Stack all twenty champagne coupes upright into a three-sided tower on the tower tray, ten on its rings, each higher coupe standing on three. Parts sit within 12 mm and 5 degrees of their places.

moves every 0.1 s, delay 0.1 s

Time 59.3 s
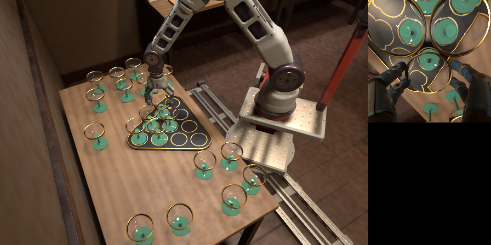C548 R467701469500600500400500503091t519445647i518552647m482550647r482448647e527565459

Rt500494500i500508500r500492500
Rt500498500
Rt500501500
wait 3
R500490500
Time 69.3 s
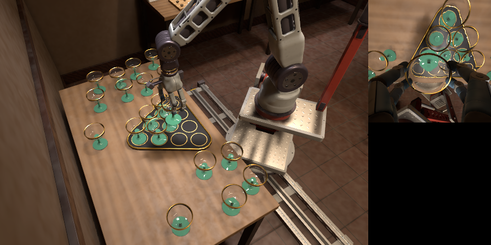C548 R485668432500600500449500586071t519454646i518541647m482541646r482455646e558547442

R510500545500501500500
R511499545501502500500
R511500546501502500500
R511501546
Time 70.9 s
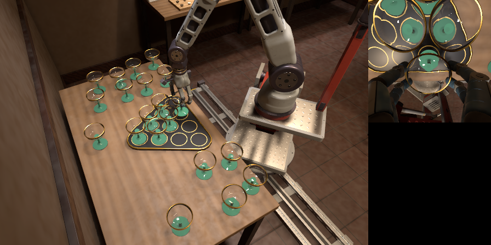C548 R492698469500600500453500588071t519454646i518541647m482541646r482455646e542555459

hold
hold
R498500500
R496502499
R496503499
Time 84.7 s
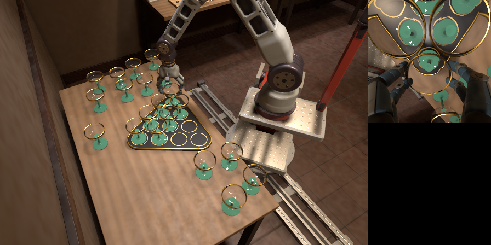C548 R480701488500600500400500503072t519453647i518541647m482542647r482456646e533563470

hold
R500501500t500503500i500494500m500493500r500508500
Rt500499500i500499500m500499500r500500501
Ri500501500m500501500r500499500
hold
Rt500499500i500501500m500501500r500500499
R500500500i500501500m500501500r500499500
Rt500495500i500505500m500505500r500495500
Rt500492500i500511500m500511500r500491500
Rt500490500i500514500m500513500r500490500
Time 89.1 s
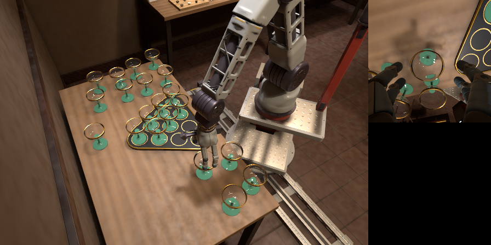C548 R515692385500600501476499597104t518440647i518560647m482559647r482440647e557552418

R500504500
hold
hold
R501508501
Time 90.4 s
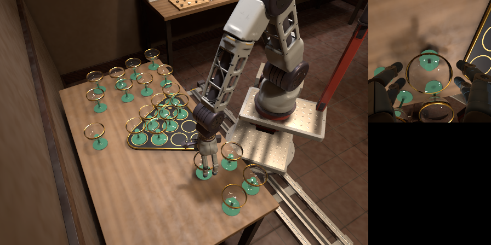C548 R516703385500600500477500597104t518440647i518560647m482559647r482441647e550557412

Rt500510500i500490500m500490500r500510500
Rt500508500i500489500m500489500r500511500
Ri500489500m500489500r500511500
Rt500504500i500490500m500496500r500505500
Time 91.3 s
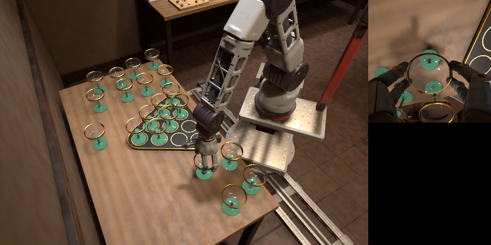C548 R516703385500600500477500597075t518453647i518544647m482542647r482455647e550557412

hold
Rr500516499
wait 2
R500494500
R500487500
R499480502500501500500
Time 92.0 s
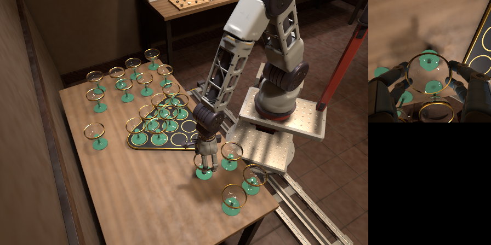C548 R516702385500600500477500597073t518454647i518543647m482540647r482455647e551556413

R497477505500503500500
R493481513500507500500
R489490521500512500500
R485497527500516500500
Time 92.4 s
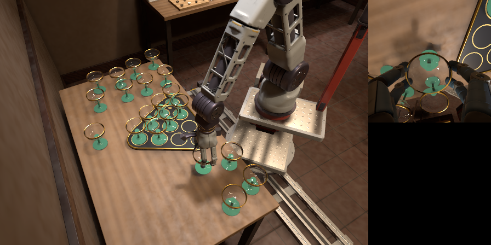C548 R514694388500600500482500598073t518454647i518543647m482540647r482455647e556552419

R483499529500517500500
R484500530500517500500
R484500530501517500500
R484500531501517500500
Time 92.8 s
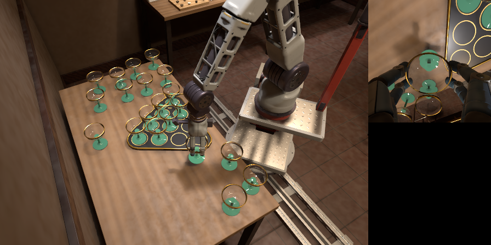C548 R507693401500600499510501600073t518454647i518543647m482540647r482455647e552551427

R484500531500517500500
R484500530500517500500
R483500529501517500500
R484500528501516500500
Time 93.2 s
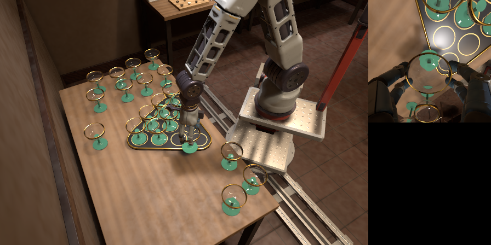C548 R500693414500600499534500594073t518454647i518543647m482540647r482455647e549552433

R485501525500514500500
R486507520500511500500
R486512516501507501500
R489513510
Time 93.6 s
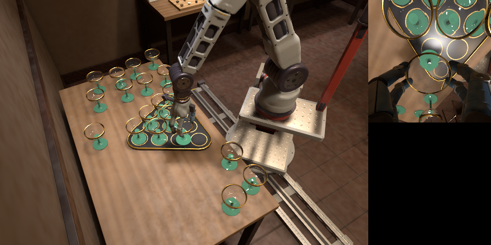C548 R494695424501600499551500586073t518454647i518543647m482540647r482455647e545553436

R493510506
R497505502500500500500
hold
hold
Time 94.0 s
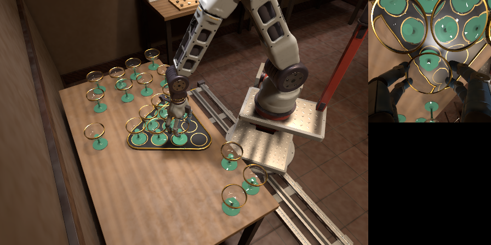C548 R491699427500600500553500585073t518454647i518543647m482540647r482455647e540556437

R499501501
R498503502
R498504502
R498504502
R499503501
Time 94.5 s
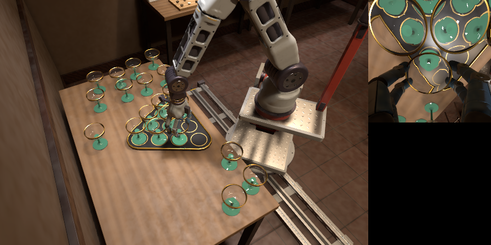C548 R490700427500600500553500585073t518454647i518543647m482540647r482455647e539557437

R500502501
hold
R500501500
hold
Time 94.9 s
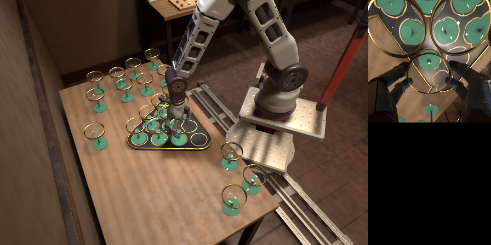C548 R490701428500600500553500585073t518454647i518543647m482540647r482456647e538557437

R500500500
Rt500504500i500490499m500491499r500512499
Rt500501500i500497500m500497500r500504500
Rt500499500i500501500m500501500r500499500
hold
Rt500499500i500501500m500501500
Rt500499500r500499500
Rt500497500i500503500m500503500r500497500
Rt500494500i500507500m500508500r500493500
Rt500491500i500510500m500513500r500491500
Rt500490500i500511500m500514500r500490500
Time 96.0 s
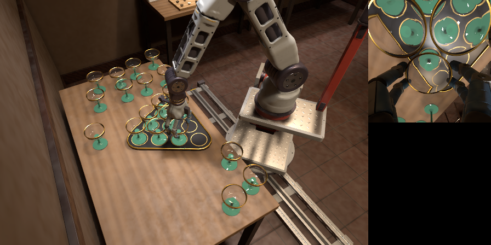C548 R490701428500600500553500585086t518448647i518550647m482547647r482449647e538557437

Ri500509500m500510500r500493500
Rt500497500i500505500
Rr500498500
hold
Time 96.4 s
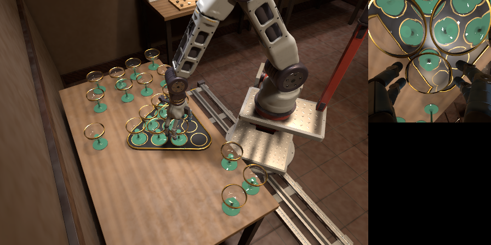C548 R490701428500600500553500585104t518440647i518560647m482559647r482441647e538557437

hold
hold
R500490500
R501479499
R504471494500498500500
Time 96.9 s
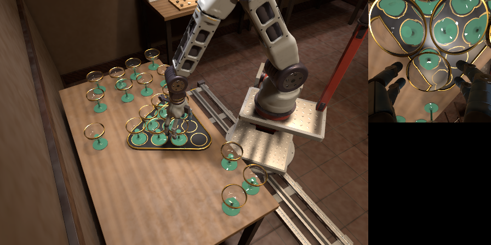C548 R490698428500600500553500585104t518440647i518560647m482559647r482440647e539557437

R508471487500495500500
R517480475500491500500
R526492463500487499500
R530499456500485499500
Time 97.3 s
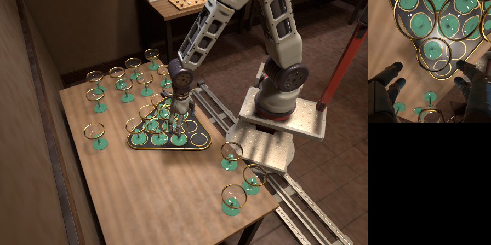C548 R497688417500600500542500591104t518440647i518560647m482560647r482440647e552550434

R530500455500484500500
R531500455499484500500
R531500456499484500500
R530500456500484499500
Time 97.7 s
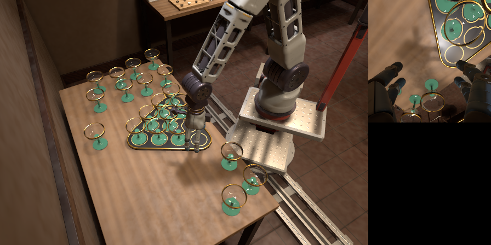C548 R510688398499600500519500598104t518440647i518560647m482560647r482440647e558549426

R530501455500484499500
R530501454499484500500
R530500455499485500500
R530500455499485499500
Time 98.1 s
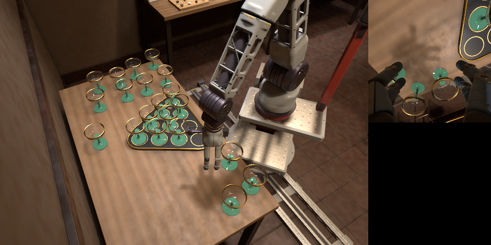C548 R521688381499600501498499600104t518440647i518560647m482560647r482440647e562549420

R530500455499484499500
R530500456499484499500
R530500456499484500500
R527505460500486500500
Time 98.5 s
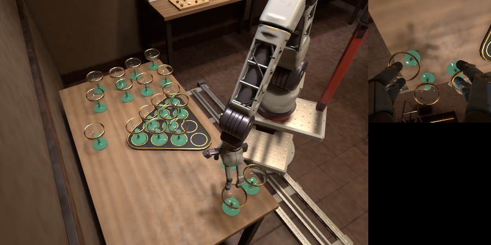C548 R534688362500600500475500597104t518440647i518560647m482560647r482440647e567551411

R523509466500488499500
R514515478499492499500
R507518490
R502513497
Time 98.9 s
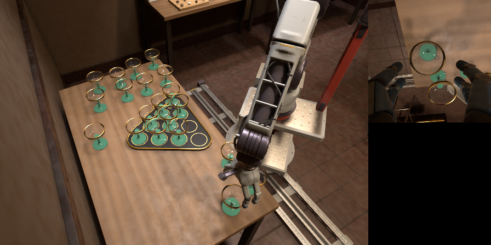C548 R543694350500600500461500592104t518440647i518560647m482560647r482440647e569556399

hold
R500500500500500500500
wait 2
R501508501
R502516502
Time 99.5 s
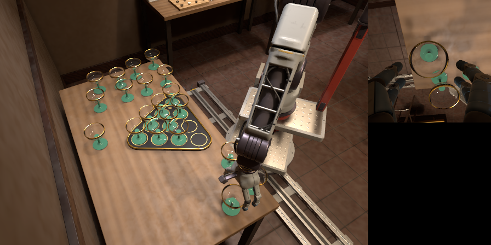C548 R543696350500600500461500592104t518440647i518560647m482560647r482440647e569557398

R501518501
R501515501
R500510501
hold
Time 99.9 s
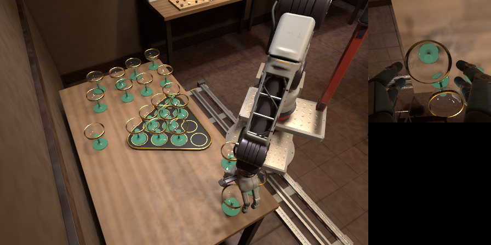C548 R543702350500600500461500592104t518440647i518560647m482560647r482440647e567559394

R500500500
Rt500503500i500499500m500499500r500501500
Rt500506500i500496500m500496500r500504500
Rt500509500i500492500m500492500r500508500
Rt500510500i500490500m500490500r500510500
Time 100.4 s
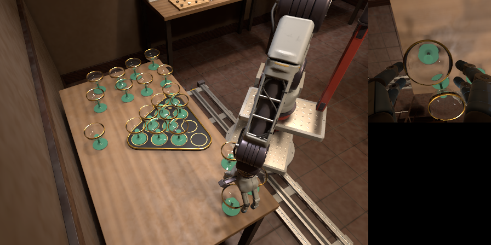C548 R543703350500600500461500592094t518446647i518556647m482556647r482444647e567560394

Ri500489500m500489500r500511500
Rt500493500i500490500m500490500r500510500
Rt500495500i500498500m500498500r500502500
Rt500502500i500494500m500495500r500505500
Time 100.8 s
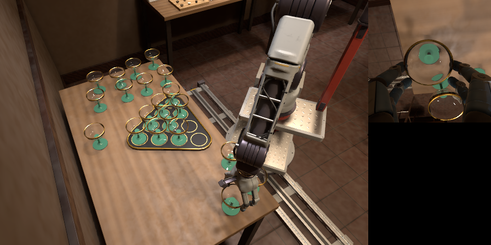C548 R543703350500600500461500592084t518445647i518546647m482545647r482455647e567560394

Rt500509500i500491500m500492500r500508500
Rt500507500
Rt500514499i500483498m500486498r500514498
Rt500515499i500481498m500488498r500512498
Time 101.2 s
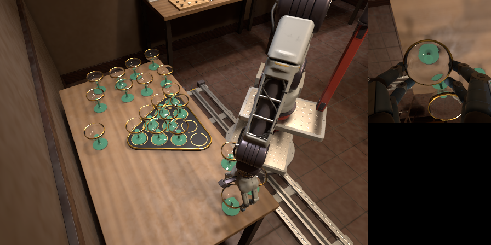C548 R543703350500600500461500592079t518450647i518545647m482535646r482465646e567560394

hold
Rt500511500i500484498m500499500r500501500
R500497500t500508500i500487499m500504501r500496501
R500494500t500506500i500489499m500506501r500493501
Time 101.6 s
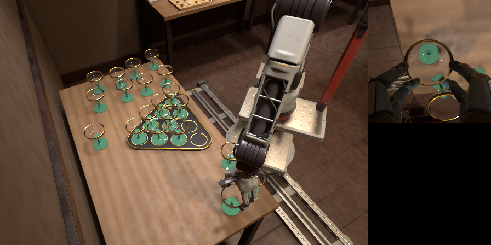C548 R543703350500600500461500592078t518451647i518546647m482528645r482472645e567560394

R500491500t500505500i500490499m500507501r500493501
R500491500i500492499m500506500r500494500
R500490500t500506500i500489499m500502500r500499500
R500490499t500509500i500483498m500495499r500505499
